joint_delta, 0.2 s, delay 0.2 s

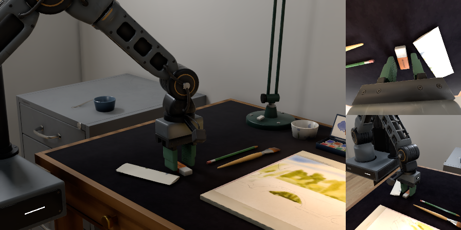R joints -67 38 96 0 45 76, 250 453 24, 1 1 -100, -15 -99 -1, 36. Torso joints 391. Camera 1074 -326 500, -70 64 -31, 68 74 0

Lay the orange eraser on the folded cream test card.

R499510500500489500500
